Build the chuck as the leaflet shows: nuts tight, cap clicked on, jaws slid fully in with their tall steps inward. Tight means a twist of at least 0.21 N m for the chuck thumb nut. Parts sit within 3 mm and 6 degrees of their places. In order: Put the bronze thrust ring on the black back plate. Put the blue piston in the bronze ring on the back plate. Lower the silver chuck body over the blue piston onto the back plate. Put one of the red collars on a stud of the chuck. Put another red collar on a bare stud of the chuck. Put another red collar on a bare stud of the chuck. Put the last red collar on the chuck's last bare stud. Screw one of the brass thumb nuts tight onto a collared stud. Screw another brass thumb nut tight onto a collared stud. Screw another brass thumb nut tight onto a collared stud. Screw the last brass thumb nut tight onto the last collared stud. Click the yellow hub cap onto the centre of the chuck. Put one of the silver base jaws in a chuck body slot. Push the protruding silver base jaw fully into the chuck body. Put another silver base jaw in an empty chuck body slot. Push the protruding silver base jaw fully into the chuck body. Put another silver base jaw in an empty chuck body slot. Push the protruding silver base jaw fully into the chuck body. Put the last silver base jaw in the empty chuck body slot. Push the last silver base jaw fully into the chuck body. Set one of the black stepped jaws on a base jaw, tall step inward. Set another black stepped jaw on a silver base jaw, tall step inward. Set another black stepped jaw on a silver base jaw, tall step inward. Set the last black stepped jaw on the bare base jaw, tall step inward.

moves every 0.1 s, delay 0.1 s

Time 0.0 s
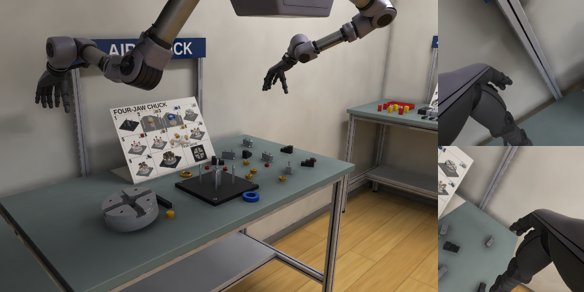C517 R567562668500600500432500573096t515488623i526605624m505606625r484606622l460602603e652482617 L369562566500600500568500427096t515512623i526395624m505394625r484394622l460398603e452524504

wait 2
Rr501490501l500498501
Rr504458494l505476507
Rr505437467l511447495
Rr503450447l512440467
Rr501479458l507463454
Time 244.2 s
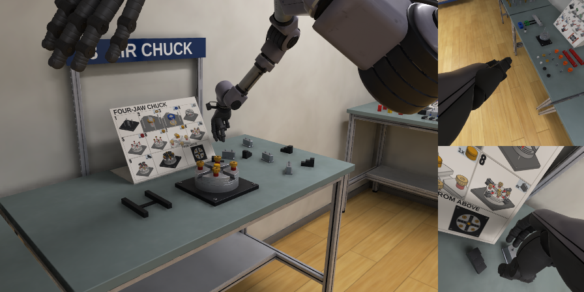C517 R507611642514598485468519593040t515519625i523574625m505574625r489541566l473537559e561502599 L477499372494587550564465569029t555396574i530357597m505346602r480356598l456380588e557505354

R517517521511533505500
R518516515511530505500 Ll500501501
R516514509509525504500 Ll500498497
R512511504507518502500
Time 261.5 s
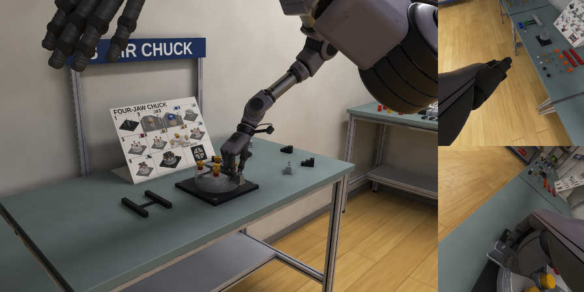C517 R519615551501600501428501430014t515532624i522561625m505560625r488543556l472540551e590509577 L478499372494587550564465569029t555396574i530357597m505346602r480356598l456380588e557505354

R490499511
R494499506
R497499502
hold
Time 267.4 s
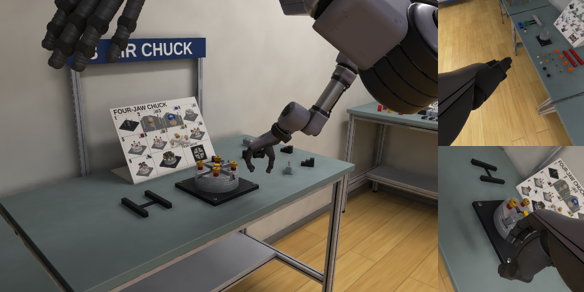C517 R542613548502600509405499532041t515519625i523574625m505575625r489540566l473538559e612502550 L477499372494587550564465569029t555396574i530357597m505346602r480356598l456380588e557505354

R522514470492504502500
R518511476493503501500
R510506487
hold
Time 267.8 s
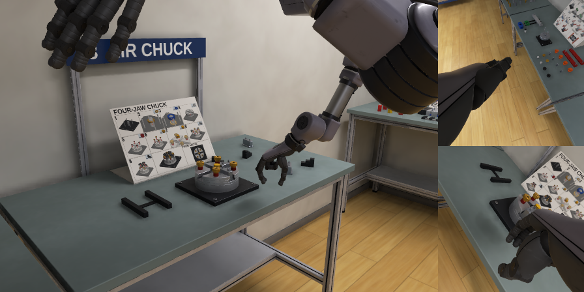C517 R550618539500600501407500536041t515519625i523574625m505575625r489540566l473538559e613503546 L477499372494587550564465569029t555396574i530357597m505346602r480356598l456380588e557505354

hold
hold
hold
hold
B498498501
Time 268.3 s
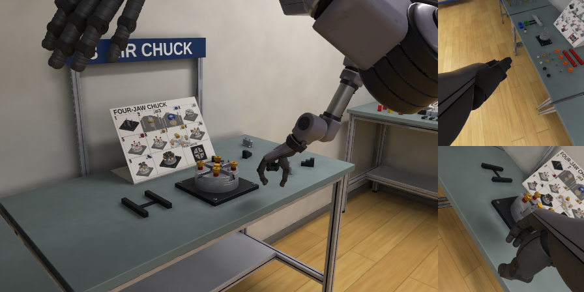C517 R550618538500600500407500536041t515519625i523574625m505575625r489540566l473538559e613503545 L477499372494587550564465569029t555396574i530357597m505346602r480356598l456380588e557505354

B492493503
B485485507
B477477511
B469469515
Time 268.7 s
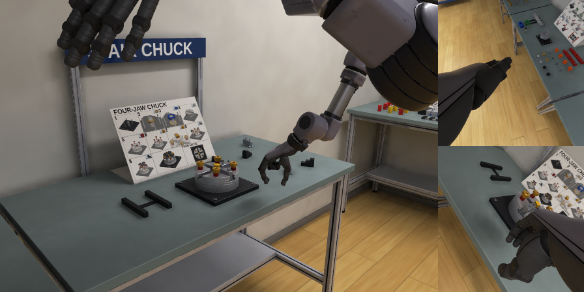C517 R552618542501600500406500535041t515519625i523574625m505575625r489540566l473538559e615503549 L482499375493587550563465570029t555396574i530357597m505346602r480356598l456380588e560505357

Ll500501501 B463463518
Ll500498497 B458458521
B454453523
B452451524
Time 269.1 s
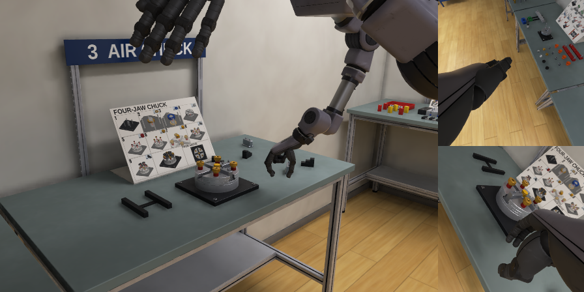C517 R560618560500600501405500530041t515519625i523574625m505575625r489540566l473538559e622503569 L499499390491587549559465573029t555396574i530357597m505346602r480356598l456381589e577505375

B451450524
B450450525
B452451524
B456455522
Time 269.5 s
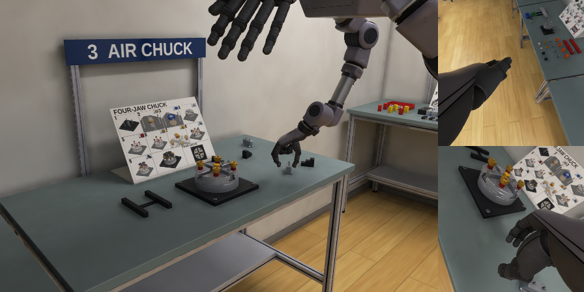C517 R569618585501600501403500523041t515519625i523574625m505575625r489540566l473538559e630503597 L520500410487586549554465577029t555396574i530357597m505346602r480356598l456380588e599505400

B459459520
B466466517
B472472514
B480479510
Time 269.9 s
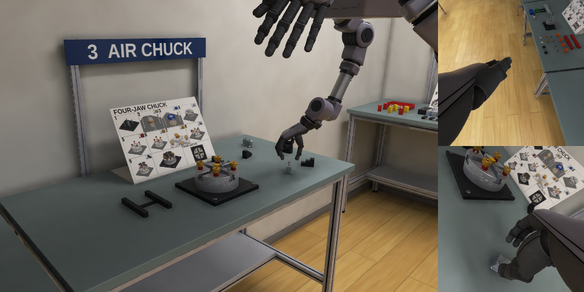C517 R575618606500600501402500517041t515519625i523574625m505575625r489540566l473538559e636503625 L537499428484587548549465580029t555396574i530357597m505346602r480356598l456380588e618505427

B487487506
hold
hold
hold
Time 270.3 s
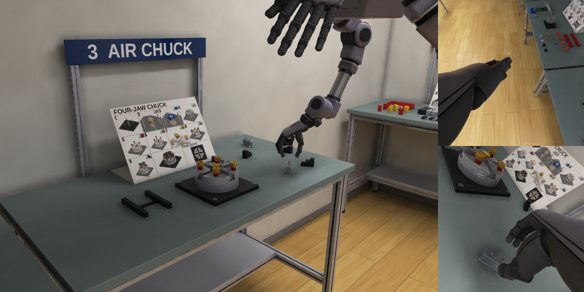C517 R576618610500600501401500516041t515519625i523574625m505575625r489540566l473538559e637503630 L540499432484587547548465580029t555396574i530357597m505346602r480356598l456380588e621505431

hold
hold
hold
R499505500
R498508501
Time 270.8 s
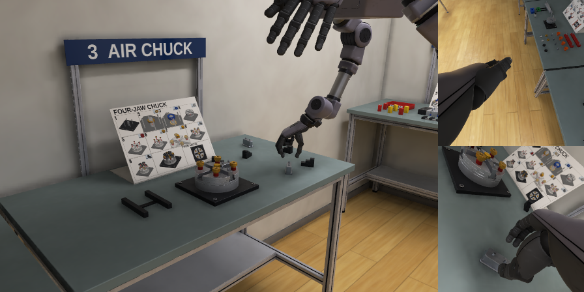C517 R576618610500600501401500516041t515519625i523574625m505575625r489540566l473538559e636503630 L539499432484587547548465580029t555396574i530357597m505346602r480356598l456380588e621505431

R498507500
Ll500501501
Ll500498497
hold
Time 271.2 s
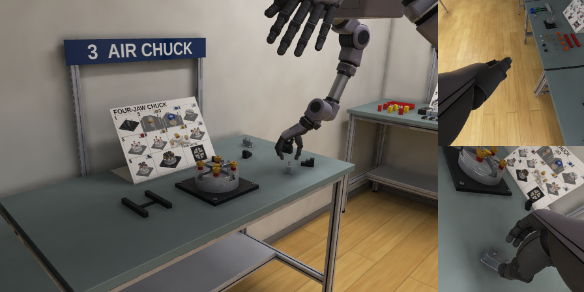C517 R576620610500600501401500516041t515519625i523574625m505575625r489540566l473538559e635504630 L539499432484587547548465580029t555396574i530357597m505346602r480356598l456381589e621505431

hold
hold
hold
R499500499
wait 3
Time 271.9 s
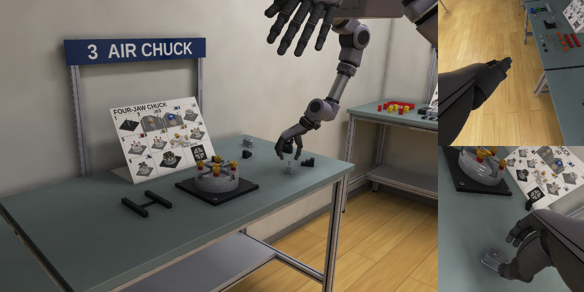C517 R575620609500600500401500516041t515519625i523574625m505575625r489540566l473538559e635505630 L539499432484587547548465580029t555396574i530357597m505346602r480356598l456380588e621505431

R502508500499500501500t500503500i500498500m500499501
R503517501t500506500i500495500m500496501
R502521501m500495500
R500518500t500505500i500495500m500494500
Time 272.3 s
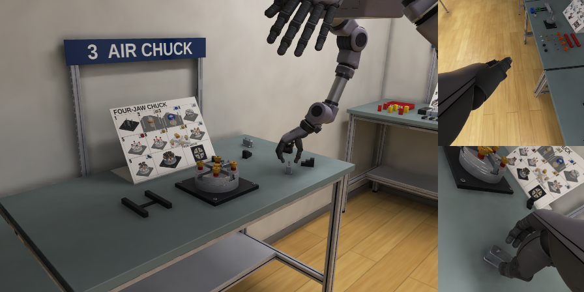C517 R576626610499600500401499516032t515524625i523570625m505571626r489540566l473538559e632508630 L539499432484587547548465580029t555396574i530357597m505346602r480356598l456380588e621505431

R500511500t500505500i500495500m500494500
Rt500505500i500495500m500495500
Rt500505500i499495500m500494500
Rt500505500i499495500m500494500
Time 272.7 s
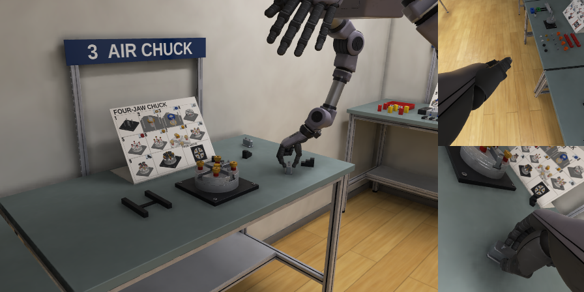C517 R576628610499600500401499516021t515529625i522565625m505565626r489540566l473538559e630510630 L539499432484587547548465580029t555396574i530357597m505346602r480356598l456380588e621505431

R500500500500501500500t500505500i499494500m500494500
Rt501507498i500496499m500496498 Ll500501501
Rt502522492i499490496m500490495r500500498l500500498 Ll500498497
Rt505536483i499483493m500484491r500500497
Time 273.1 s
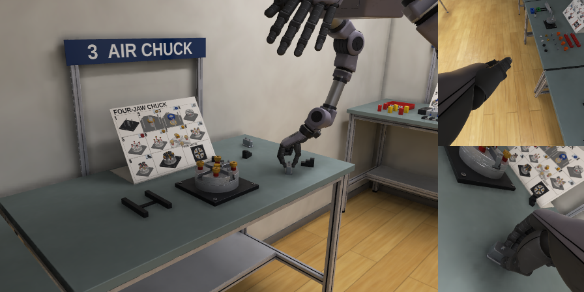C517 R576628610499600500401499517016t515531625i522562626m505562626r489540566l473538559e630510629 L539499432484587547548465580029t555396574i530357597m505346602r480356598l456381589e621505431

Rt505538480i498480491m500481490r500500497l500500497
Rt505538480i498479491m500480490r500500497
Rt505538481r500500497l500500498
Rr500500497l500500498
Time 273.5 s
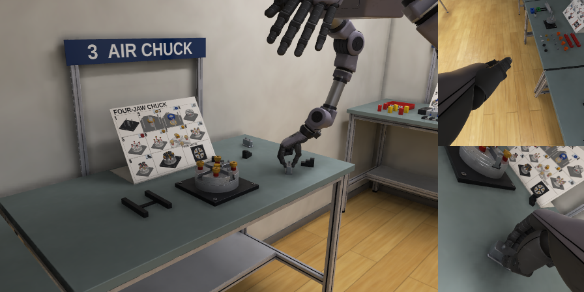C517 R576629610499600500401499517014t514533624i522562625m505562625r489540562l473538556e630510629 L539499432484587547548465580029t555396574i530357597m505346602r480356598l456380588e621505431

R495494501501500501500t506538481r500500497l500500498
R487484502503499502500
R475477503505499505500r500501497l500501498
R462474506509499508500
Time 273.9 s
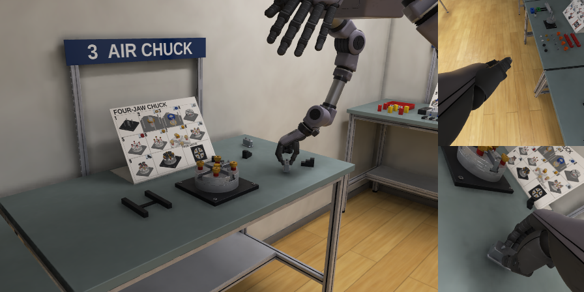C517 R571623610496600503401496516014t514533624i522561625m505562625r489540558l473538554e632508629 L540499432484587547548465580029t555396574i530357597m505346602r480356598l456380588e621505431

R451475509512500510500
R445476512515501510500r500501499l500501498
R442474515517502509500
R442472517519503507500
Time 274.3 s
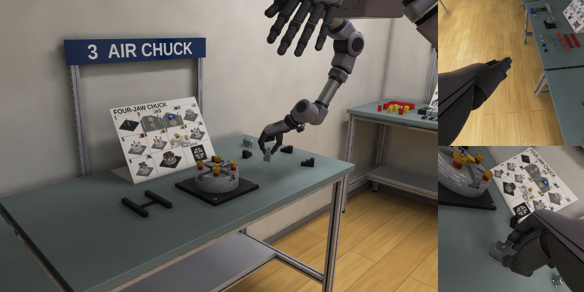C517 R552615615485597519403482515014t514533624i522561625m505562625r488541556l472539552e630511628 L539499432484587547548465580029t555396574i530357597m505346602r480356598l456380588e621505431

R445470520521505503500r500501499l500501499
R451470521521506499500
R459471519519507495500
R466473517517507491500
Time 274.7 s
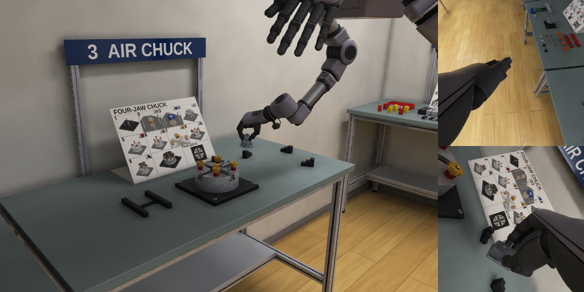C517 R529601625487587548404476516014t514533624i522561625m505562625r488543555l472540550e621520625 L539499432484587547548465580029t555396574i530357597m505346602r480356598l456380588e621505431

R473476513514506487500
R479479509512504483500
R483482503508502479500 Ll500501501
R487484497505499476500 Ll500498497
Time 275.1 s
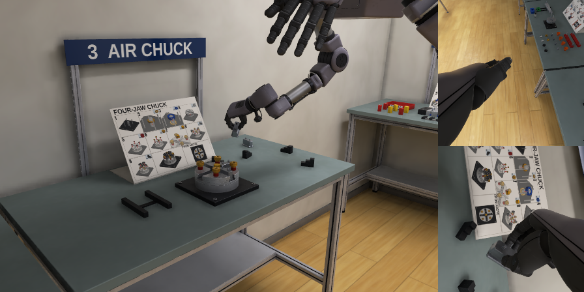C517 R522594629506579561402492519014t514533624i522561625m505562625r488543555l472540550e614525622 L539499432484587547548465580029t555396574i530357597m505346602r480356598l456380588e621505431

R489487490501495474500
R491491484498491472500
R491496479495486471500
R489502474493482471500
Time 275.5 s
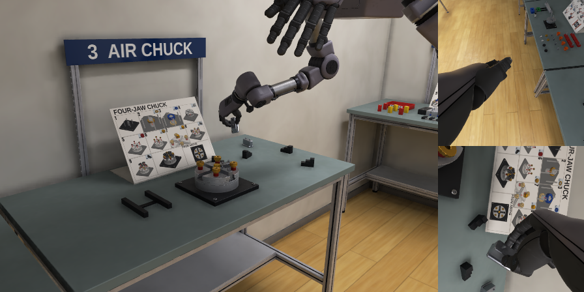C517 R519589625528572563405528510014t515533624i522561625m505562625r488543555l472540550e604531618 L539499432484587547548465580029t555396574i530357597m505346602r480356598l456380588e621505431

R486506470491478471500
R484509467489475473500
R483511467487474476500
R482512466486473478500
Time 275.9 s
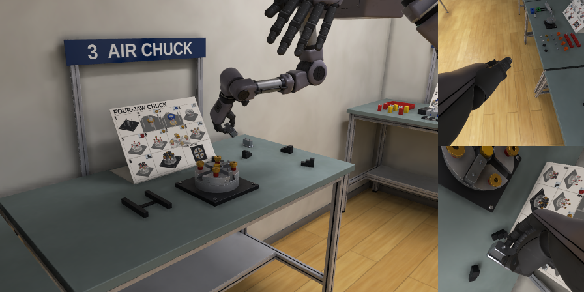C517 R514592613536568564425562476014t514533624i522562625m505562625r488543555l472540550e591536611 L539499432484587547548465580029t555396574i530357597m505346602r480356598l456380588e621505431

R481510465485472480500
R479509463484471482500
R478507462483471485500
R478504462482471487500
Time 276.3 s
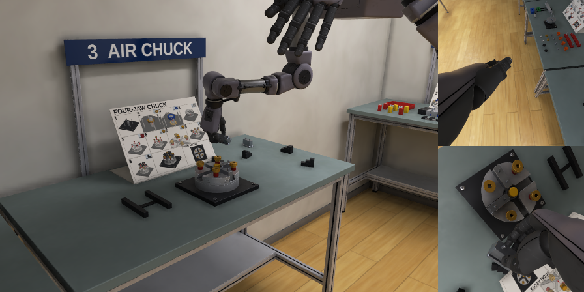C517 R506597598529572563461569439014t514533624i522562625m505562625r488543555l472540550e577538605 L540499432484587547548465580029t555396574i530357597m505346602r480356598l456380588e621505431

R478501461481470488500
R478498461480470490500
R477494460479470492500
R478491460478470494500
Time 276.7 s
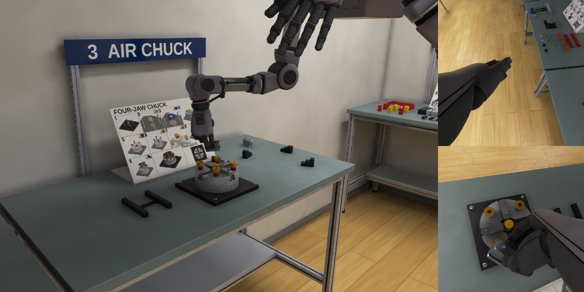C517 R497598581517584552504552415014t514533624i522562625m505562625r488543555l472540550e562538598 L539499432484587547548465580029t555396574i530357597m505346602r480356598l456380588e621505431

R479488460478471496500
R479486460477472497500
R478485459476472499500 Ll500501501
R478485460476473500500 Ll500498497
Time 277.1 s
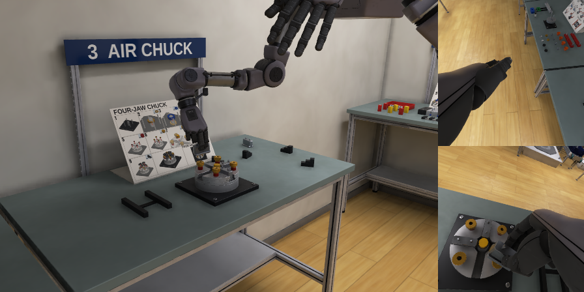C517 R488594564505596527543522413014t514533624i522561625m505562625r488543555l472540550e549535592 L540499432484587547548465580029t555396574i530357597m505346602r480356598l456380588e621505431

R481496463478477501500
R483515471483484501500
R489533483490491500500
R495542493
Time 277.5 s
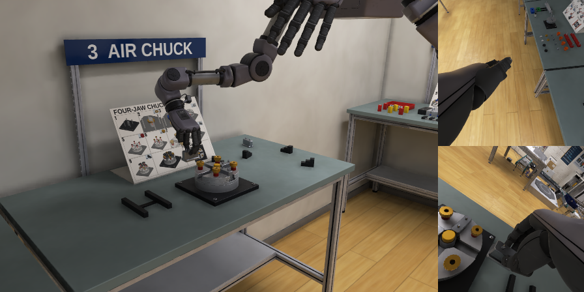C517 R480598548501600499568499427014t514533624i522561625m505562625r488543555l472540550e533527585 L540499432484587547548465580029t555396574i530357597m505346602r480356598l456380588e621505431

R501542501
R506538505501500501500
R505525505
R503512503
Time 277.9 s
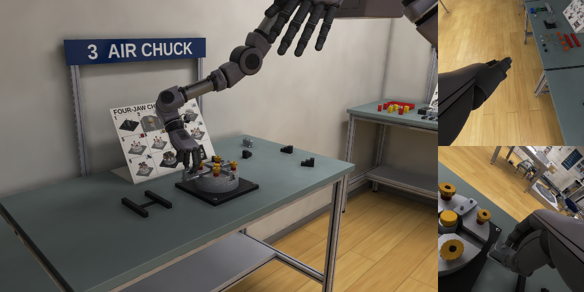C517 R481612549501600499568499427014t514533624i522561625m505562625r488543555l472540550e527523582 L539499432484587547548465580029t555396574i530357597m505346602r480356598l456380588e621505431

hold
hold
hold
R500499500
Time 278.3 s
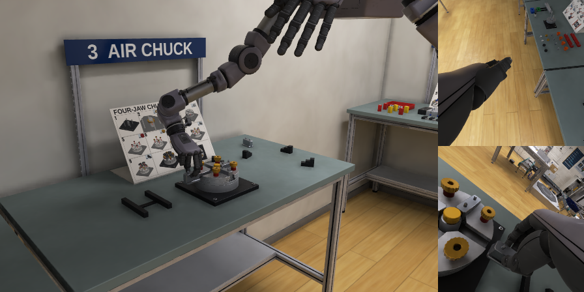C517 R481614550500600499568500427014t514533624i522561625m505562625r488543555l472540550e526523581 L539499432484587547548465580029t555396574i530357597m505346602r480356598l456380588e621505431

hold
R503501501
R505503503500499499500
R507502505
R505500506t507538481
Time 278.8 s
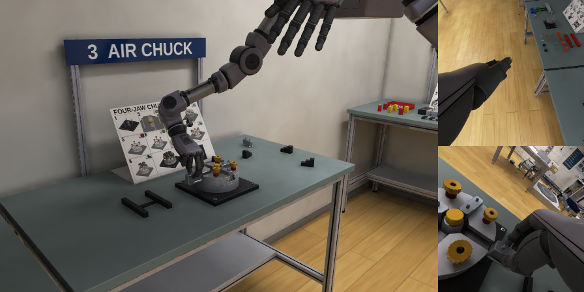C517 R483615550501600500569499428014t514533624i522561625m505562625r488543555l472540550e527523582 L540499432484587547548465580029t555396574i530357597m505346602r480356598l456380588e621505431

R504499505
Ll500501501
Ll500498497
hold
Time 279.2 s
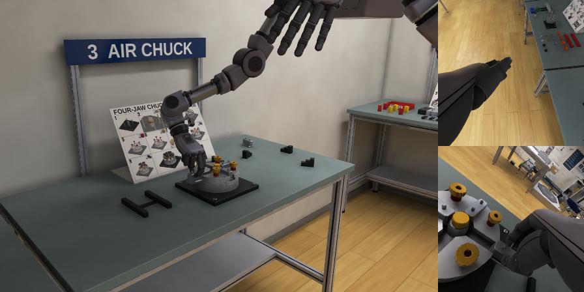C517 R484615552501600499569499428014t515533624i522562625m505561625r488543555l472540550e530525583 L539499432484587547548465580029t555396574i530357597m505346602r480356598l456381589e621505431

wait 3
R504500503
R508500508
R512501511
R510500510
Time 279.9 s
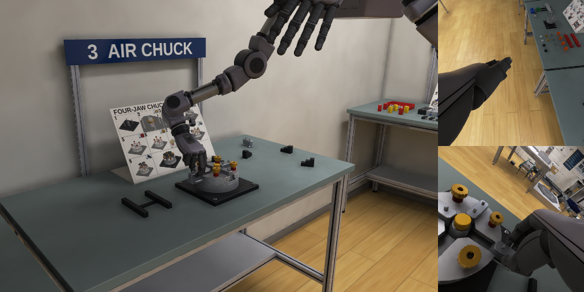C517 R486615553501600500569499428014t515533624i522562625m505561625r488543555l472540550e532527585 L539499432484587547548465580029t555396574i530357597m505346602r480356598l456380588e621505431

R506499506
hold
hold
hold
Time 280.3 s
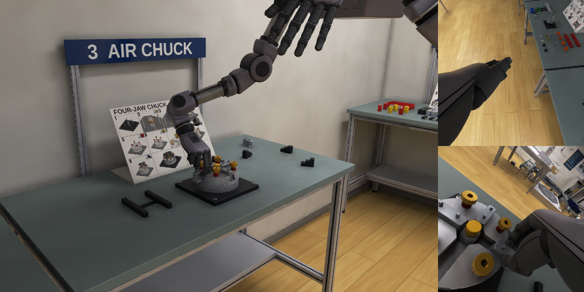C517 R489615556501600500569499428014t515533624i522562625m505561625r488543555l472540550e537530588 L540499432484587547548465580029t555396574i530357597m505346602r480356598l456380588e621505431

hold
hold
R499499500
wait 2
R499500500t502521493i499489497m500490496
Rt499500500i500499500m500499500
R499500500t500499500i500501500m500501500
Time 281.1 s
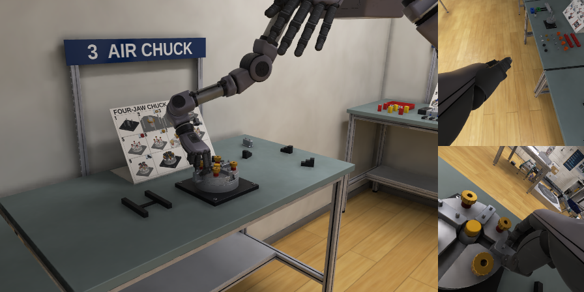C517 R489615556501600500569499428014t516533624i522562625m505561625r488543555l472540550e536530588 L540499432484587547548465580029t555396574i530357597m505346602r480356598l456380588e621505431

Ll500501501
Rt500500499i500500499m500500499 Ll500498497
Rt500499500i500501500m500500499
Rt500495500i500504500m500504500r500500501
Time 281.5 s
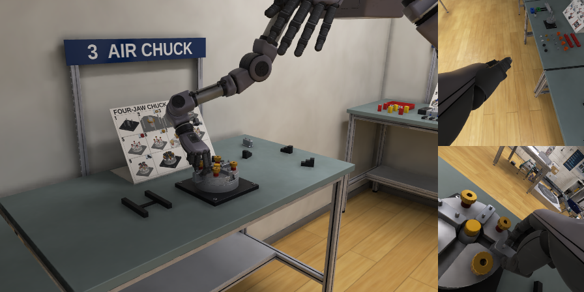C517 R488615556501600499569499428018t515530624i522564625m505563626r488543555l472540550e536530588 L539499432484587547548465580029t555396574i530357597m505346602r480356598l456381589e621505431

Rt500491500i501509500m500509500r500498505l500499504
Rt500493500i501507500r500498507
Rt500497500i500503500m500503500r500498507l500499504
Ri500499500r500499505l500499505
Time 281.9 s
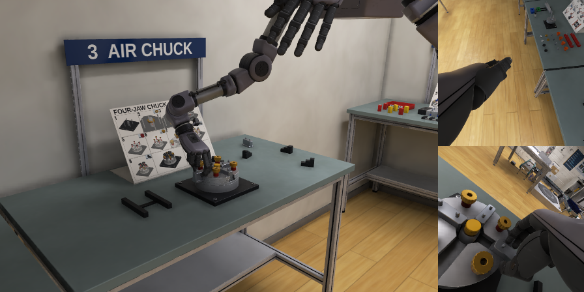C517 R488615556501600500569499428034t515523624i523572625m505572625r489541561l473539554e536529588 L539499432484587547548465580029t555396574i530357597m505346602r480356598l456380588e621505431

Rr500500503
R500500499r500500502l500499504
R499500499
R494500494r500500501
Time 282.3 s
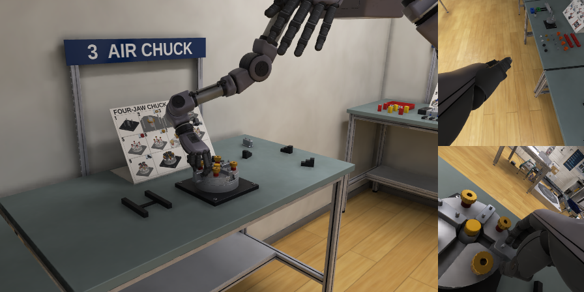C517 R488616556501600500569499428033t515523624i523571625m505571625r489540565l473538559e536529588 L539499432484587547548465580029t555396574i530357597m505346602r480356598l456380588e621505431

R486500487
R484500479500500501500
R490499475501500501500
R503501481
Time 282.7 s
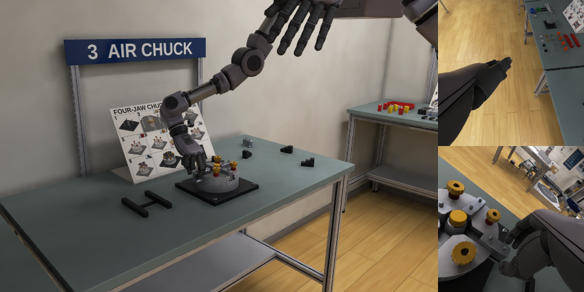C517 R483616550500600500569500428033t515523624i523571625m505571625r489540566l473538560e529525583 L539499432484587547548465580029t555396574i530357597m505346602r480356598l456380588e621505431

R513501493
R519501506
R518500510
R514500511 Ll500501501
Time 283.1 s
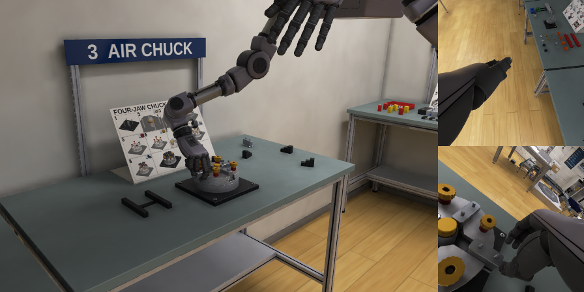C517 R488616548500600500569500428033t514522624i523571625m505571625r489540566l473538560e533527581 L539499432484587547548465580029t555396574i530357597m505346602r480356598l456380588e621505431

R510500510t501501500 Ll500498497
R508501508
Rt501502500
hold
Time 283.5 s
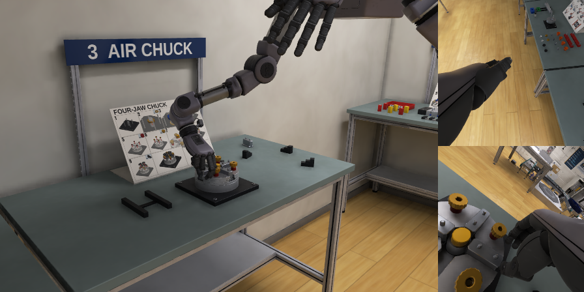C517 R492616551500600500569500428033t514523624i523571625m505571625r489540566l473538560e540531585 L539499432484587547548465580029t555396574i530357597m505346602r480356598l456380589e621505431

hold
Rt502501500
hold
R501500500
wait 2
R496491495t502497500i500503500m500503500
R491479492500501500500t502496500i500504500m500504500
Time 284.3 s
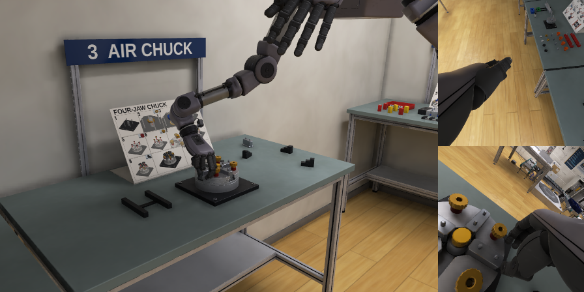C517 R492616551500600500569500428032t515523624i523571625m505571625r489540566l473538560e541531585 L539499432484587547548465580029t555396574i530357597m505346602r480356598l456380588e621505431

R492464496502503499500t501496500
R500459508504508496500t499498500
R509471524510516492500
R515487537515524488500
